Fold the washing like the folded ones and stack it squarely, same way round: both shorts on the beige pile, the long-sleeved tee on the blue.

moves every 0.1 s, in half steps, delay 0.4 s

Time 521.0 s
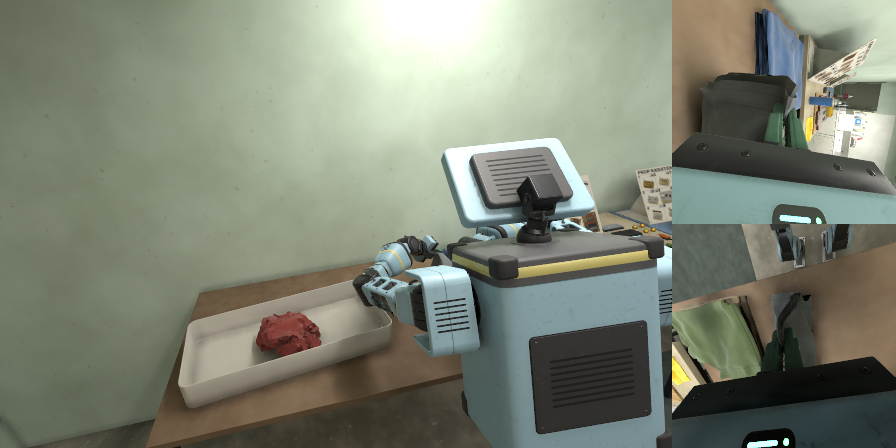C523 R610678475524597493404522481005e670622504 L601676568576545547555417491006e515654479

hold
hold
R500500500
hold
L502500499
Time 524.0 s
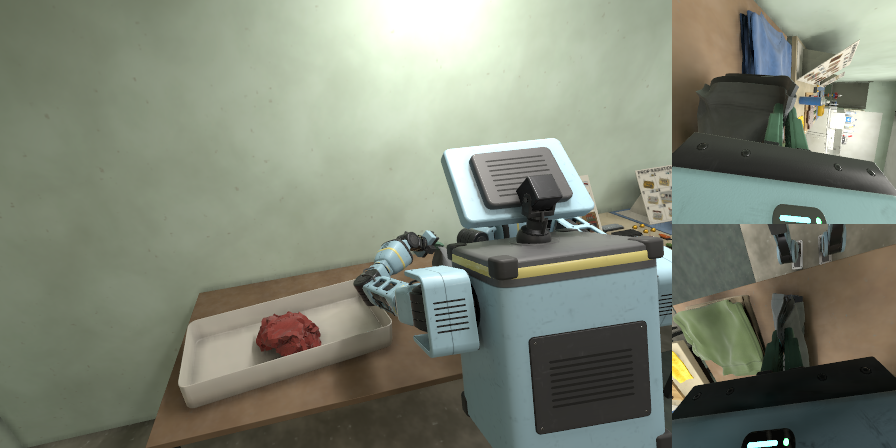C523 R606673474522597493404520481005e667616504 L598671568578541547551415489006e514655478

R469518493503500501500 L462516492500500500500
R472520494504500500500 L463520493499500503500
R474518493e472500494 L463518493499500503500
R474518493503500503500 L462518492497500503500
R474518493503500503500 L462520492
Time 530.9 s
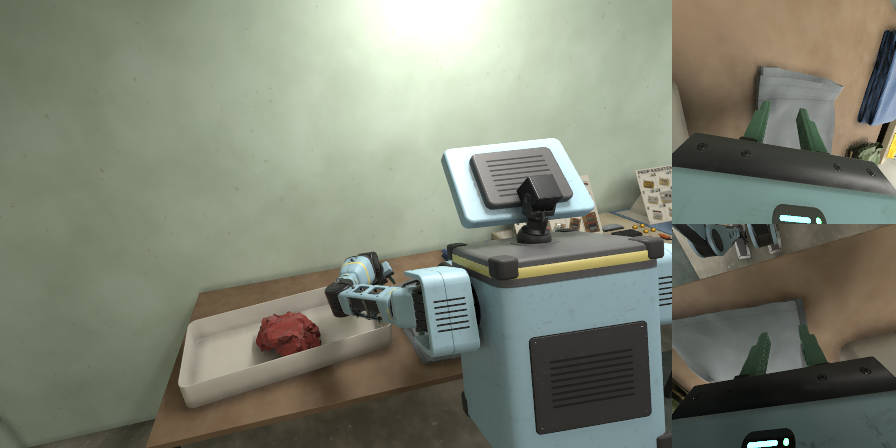C523 R560707466502600505402503482041e631647490 L540707556543583536587451508043e491652464

hold
hold
hold
R514478507498488501505 L500482496492488501504
R528458517498474501510 L501464491484478504510
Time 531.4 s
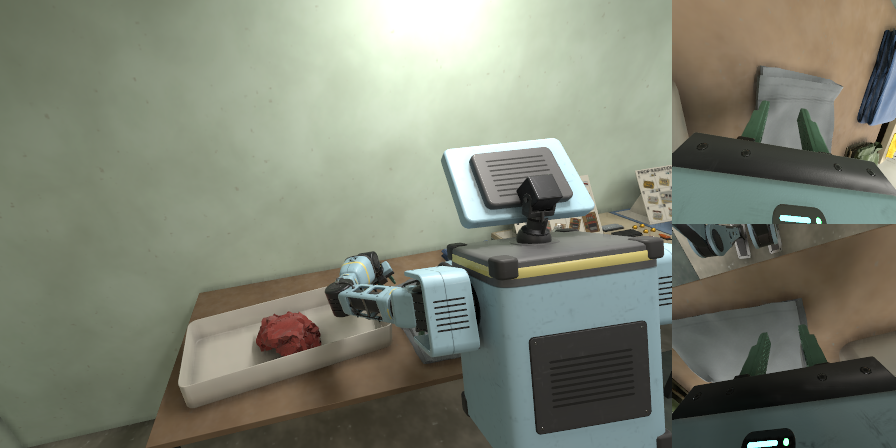C523 R560707466502600505402503482041e631647490 L540707556543583536587451508041e491652464

R536450520498470501500 L504452488481474506500
R535450518496470501505 L502454484478474505505
R533450517496470501500 L502454484480474504500
R532450515496470500505 L502454484480474504504
R531452513497470499500 L504454483480474504500
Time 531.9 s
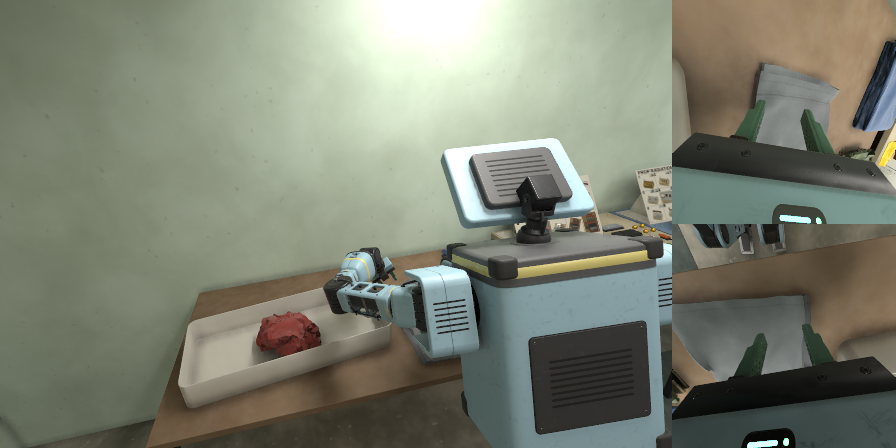C523 R565700468501600504405502468051e636643494 L541701554537587533586454524051e490648465

R532456515498470501503 L506456483481472506504
R534468525498470501500 L510468477484472504500
R534480536497470499503 L514478471488472503500e496480501
R534486540499470498500 L514484466488470503500
R534488540500470500500 L514484466490470502506
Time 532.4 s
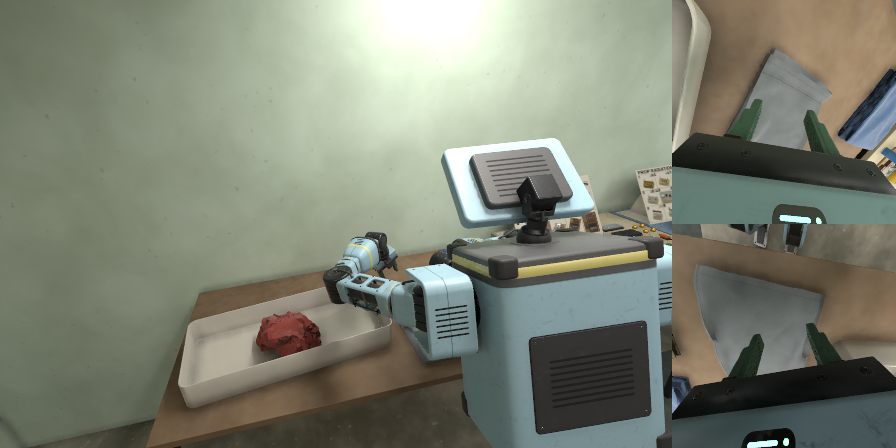C523 R574687472499600501418500443064e646636499 L541689550526593525578465552064e490640469

R535488538500470500500 L516488465490470502500
R535488540500470500506 L516486465490470502503
R536490542500472500500 L514488466490472502500
R536492542500472500503 L514488466490472502503
R535490540500470500500 L514488466490470502500
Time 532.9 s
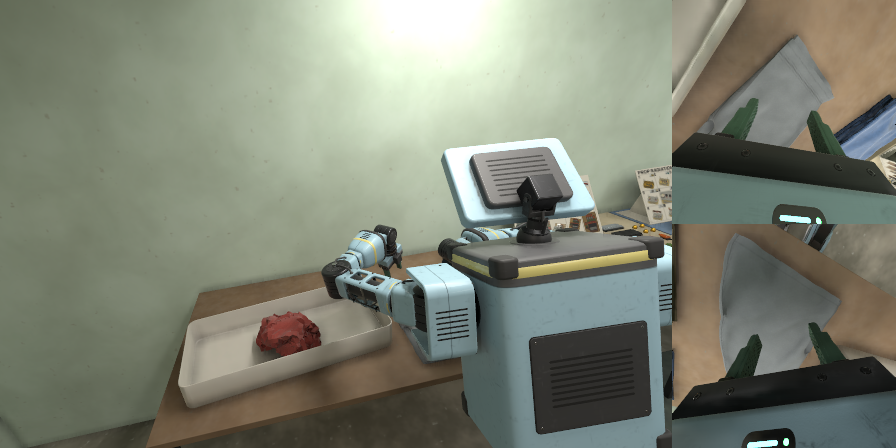C523 R583682482499600500438499422067e658633502 L545684541517596521561472574070e489637468

R535490540502470499503 L514486466491470504500
R535490540501470497500 L514486466489470504500
R534488540499470498503 L516486464490470502506
R534488540500470500500 L516486464490470502500
R535488540500472500503 L514486464490472502503
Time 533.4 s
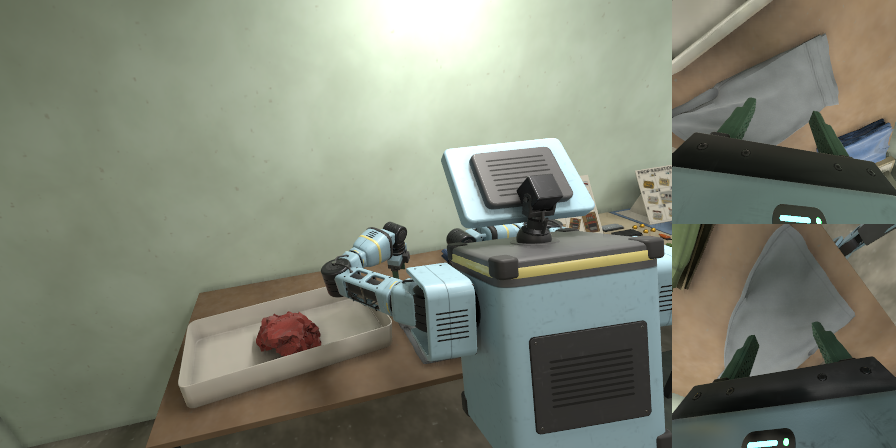C523 R593680493499600500461499408079e669631504 L549680532510598517538481590076e489635469

R535488538500472500500 L516484464490472502500e505486507
R535488538500470500503 L516484464490470502503
R535488538500470500500 L516486465490470502500
R537488539500470500503e535486497 L516488465488470503500
R536488542500470500500 L516488465488470503500
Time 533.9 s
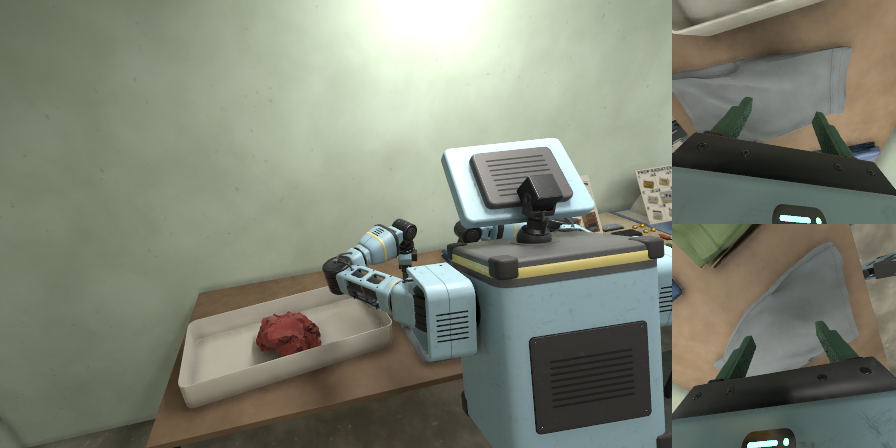C523 R602677503499600499488499401085e679628503 L553676522504599510512490599085e491633470

R533488539500472500500 L514488466490472502500
R520492524502482499500 L509492479494484502500
L501498493498494501506
R500500500 L500500500500500500500
hold
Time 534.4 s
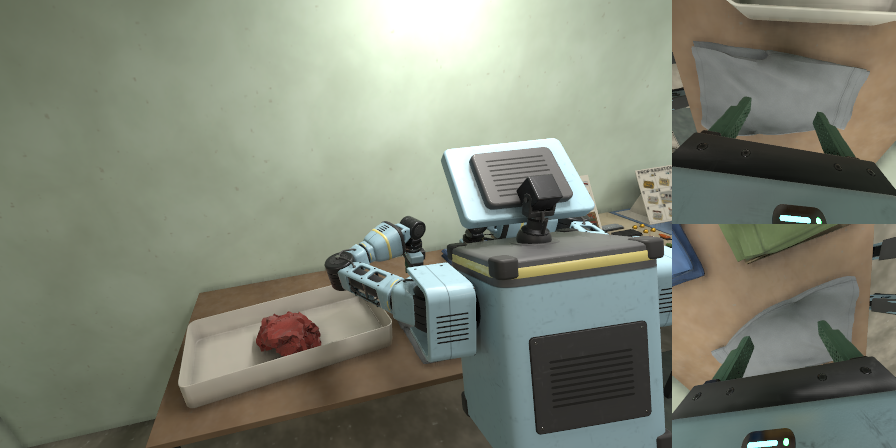C523 R612673514499600499516499401091e688626502 L557673513500600501485499599088e493632472

L500500500500500500497
hold
L500500500
hold
hold
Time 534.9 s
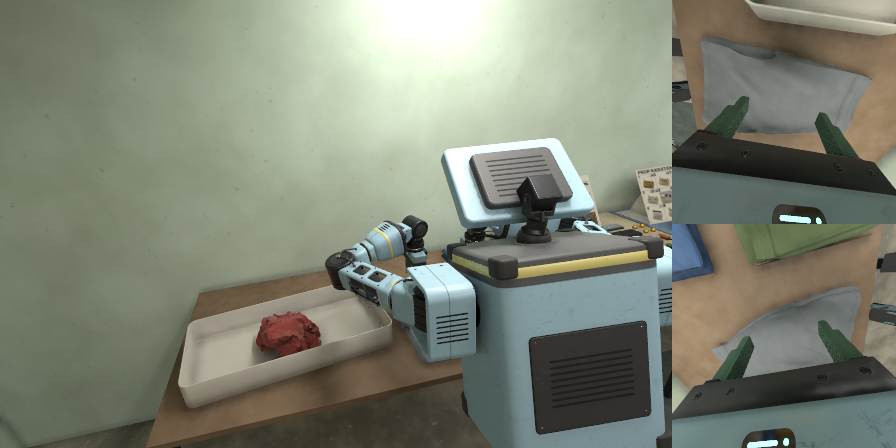C523 R613673515500600500519500402091e688625502 L557673512500600500482500598092e493632473

R488534498498500505500 L502534495
R479570496498500512500 L504568490499500498500
R473588496497500514500 L503584486499500498500
R471580499497500514500 L503580486501500497500
R471580497497500514500e495546493 L502582484501500497500
R471580497499500513500 L500580483e493532481
R472578494499500513500 L498578484501500497500
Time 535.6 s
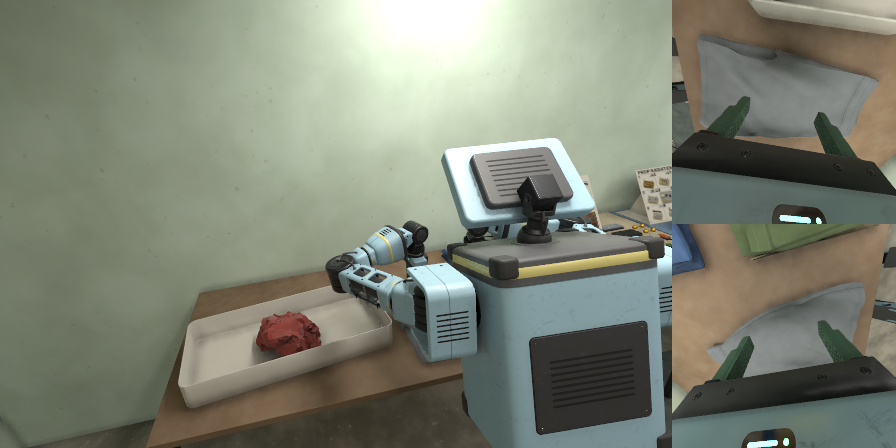C523 R610683514495600499519500402091e688633501 L558682510500600500482500598091e492638471

R474576493498500512500 L498576486
R486566497499500507500 L498566490
R494552500500500504500 L499552496
R501542502 L498544501
R501542502 L498544501
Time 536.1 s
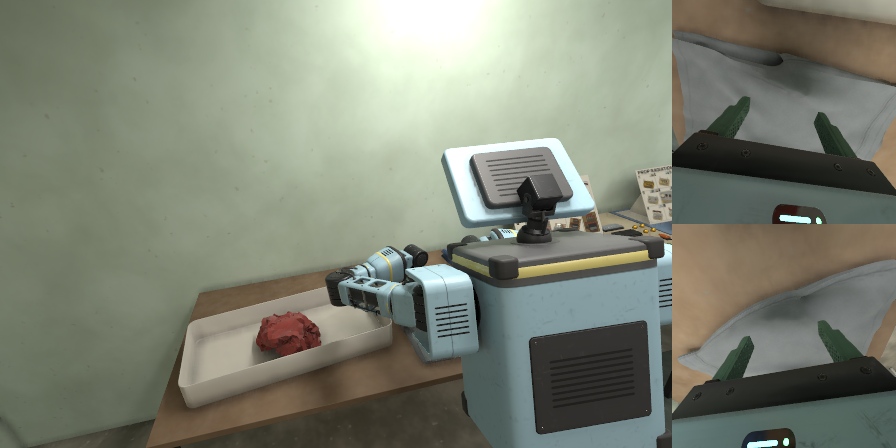C523 R602704513483598496519500402091e686646499 L558703506502600501482500598091e491648466

R501542502 L500542500
R500542500 L502540499
R501526502 L502524499
L500510500
hold
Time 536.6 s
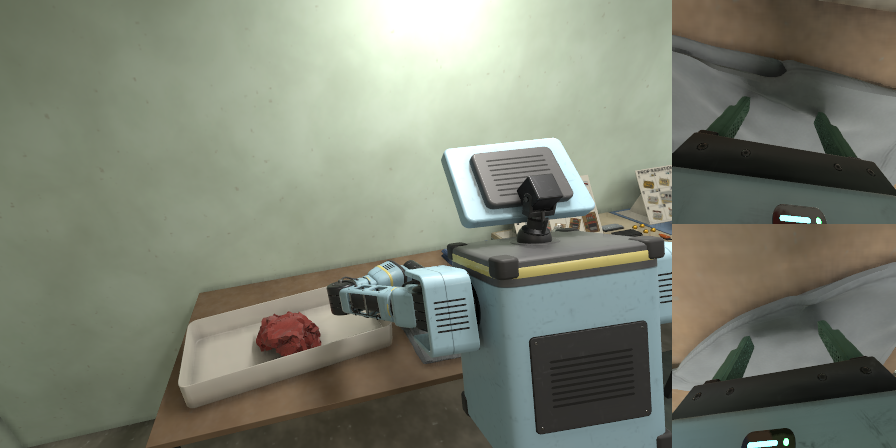C523 R601717513480598496519499402091e685653497 L557717505502600501482500598091e492653464

R500504500
R500504500500500500492 L500504500500502500492
hold
hold
hold
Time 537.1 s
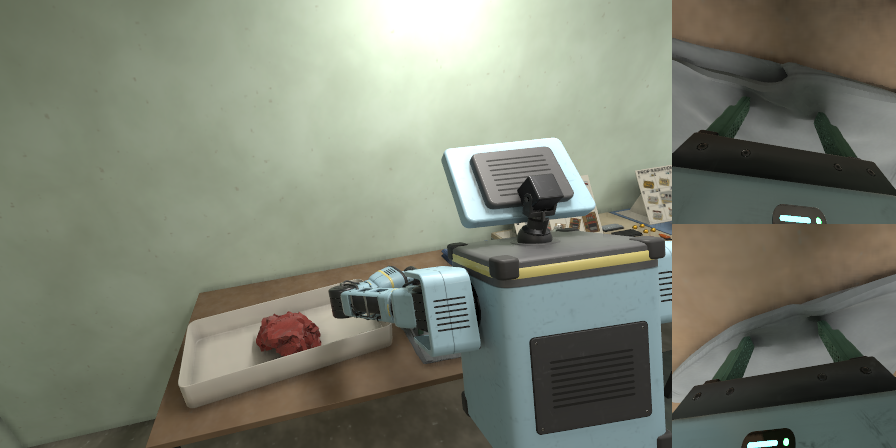C523 R601722513480598496519499402091e685654496 L558721505502600501482500598091e493655464

R501504502500500500492 L500504500500500500492
hold
hold
hold
R501504502502500499492 L500504500500500500492
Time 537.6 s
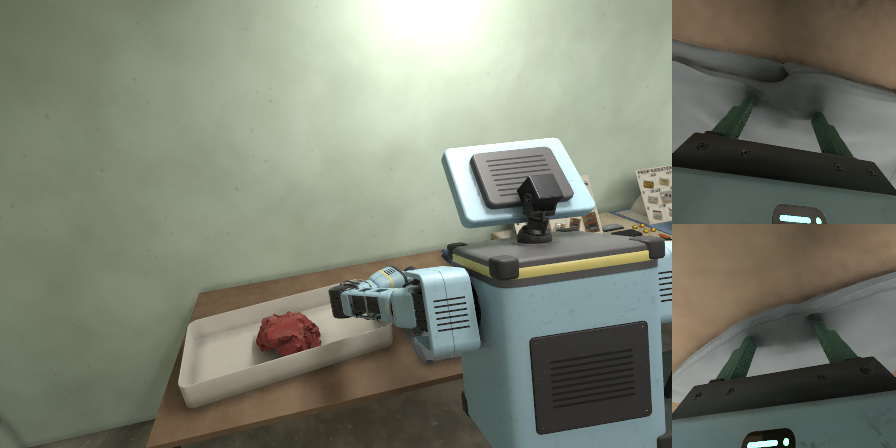C523 R601722513480598495519499402076e685654496 L558721505502600501483499598076e493655464

hold
hold
hold
R501504502500500500492 L498504501500500500491
hold
hold
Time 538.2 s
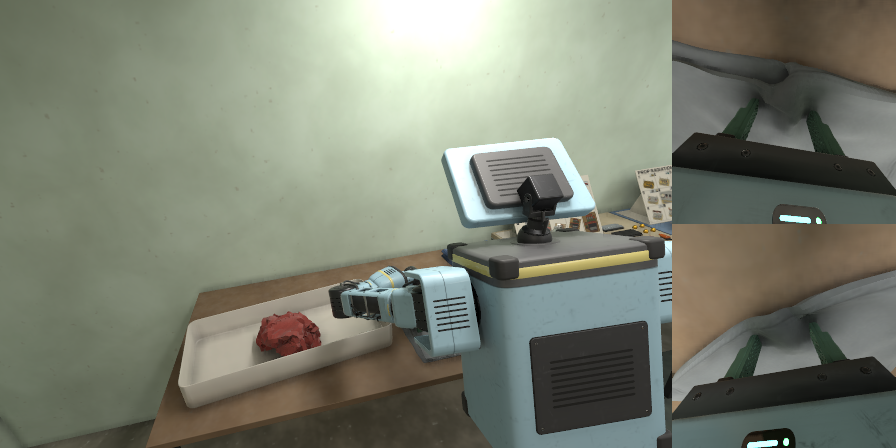C523 R601722513480598496519500402068e685654496 L558721505502600501483499598068e493655464

hold
R501504502500500500492 L498504501500500500492
hold
hold
hold
R501504502501502497492 L500504500500498500492
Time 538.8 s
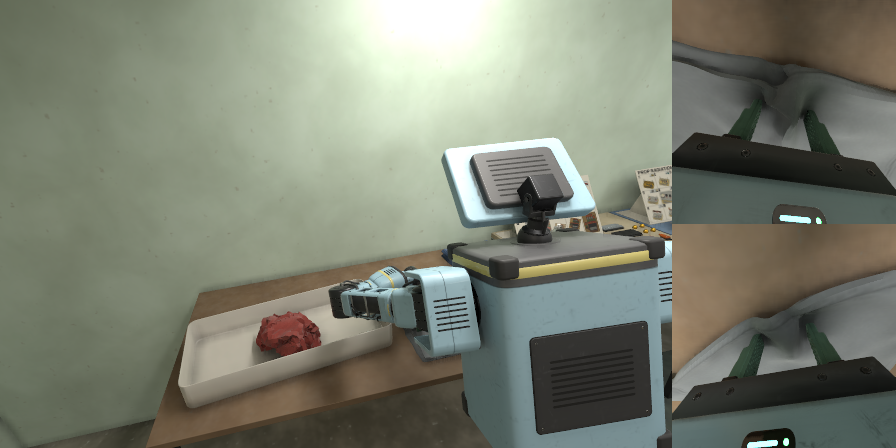C523 R601722513480598496519499402053e685654496 L558721506503600501483499599053e492655464

hold
R500504500500500500500
hold
hold
R501504502500500500492 L500504500498500501492
hold
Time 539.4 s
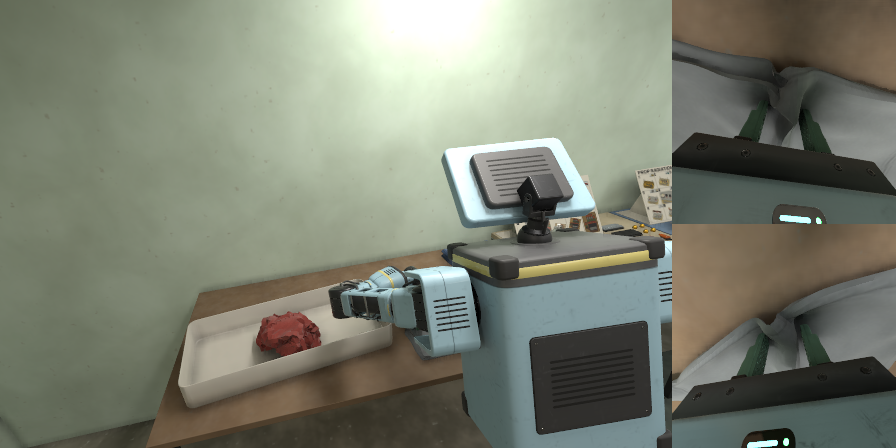C523 R601722513480598496518500402046e685654496 L558721506503600501482499598045e492655464

hold
hold
R502504499500500500492 L497504499500500500492
hold
hold
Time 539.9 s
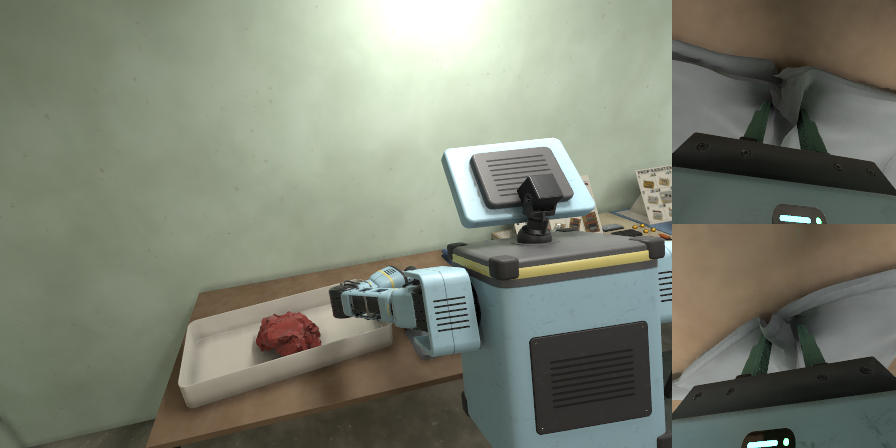C523 R600722513480598496518499402038e685654496 L558721506502600501482500598038e493655464

hold
R501504502499500498492 L498504501500500500492
hold
hold
L499506498
R502504499500500500492 L499506498500500500490
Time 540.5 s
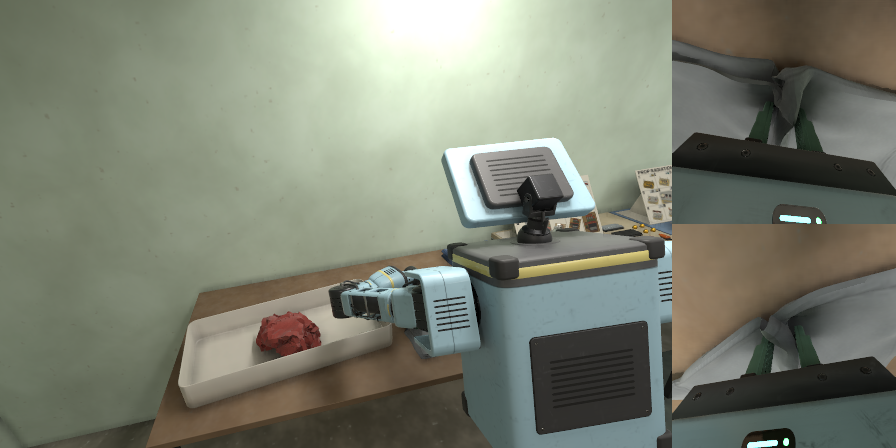C523 R601721513480598496518500402025e685654496 L558721506503600501482499598025e493655464

L499506498500500500490
hold
R500504500500500500492 L497506499498500501494
hold
hold
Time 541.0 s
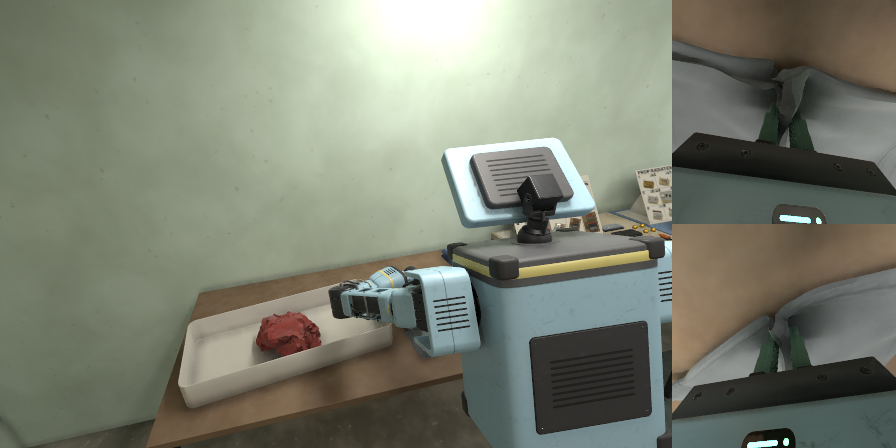C523 R601721513480598496518500402017e685654496 L558721506503600501482499598016e492655464

R503504501 L498506501
R503504501499500498494 L498506501500500500494
hold
R501504502499500498495 L497506499500500500494
R501504502500500500495 L497506499500500500494
L498508501500500500495
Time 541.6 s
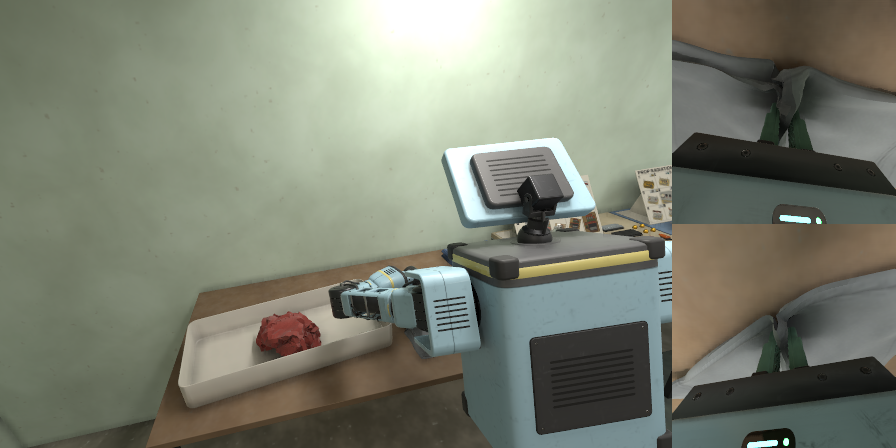C523 R601721513479598496519500402009e685654496 L558721506503600501482500598012e493655464

hold
hold
hold
hold
R503484501 L497488499e496488506
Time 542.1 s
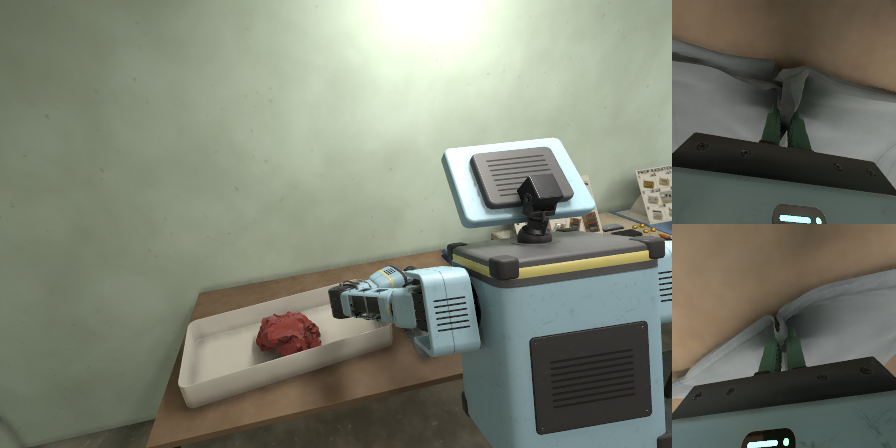C523 R600721513479598496519500402009e685654496 L558720506503600501482499598011e492655464

R503464503499500498500e504476511 L497468499
R503452503 L499456498500500500495
R501448502 L499450498
R502452499 L499452498
R500452500 L500450500
R500452500499500498500 L501450502
R498452501 L501450502
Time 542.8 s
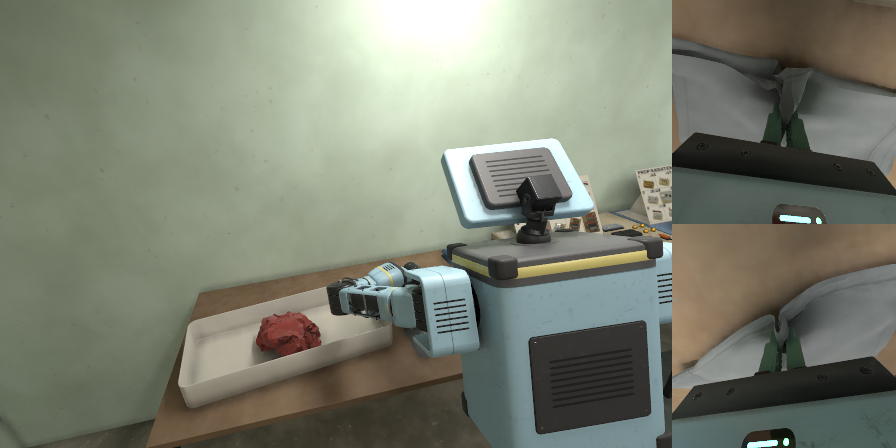C523 R601714514480598496519500402008e686650498 L558713505503600501482499598008e491650465

R498452501 L500452500
R500452500 L500452500
R500450500 L502452499
R499450498 L500450500
R500450500502500499500e500466506 L503452501
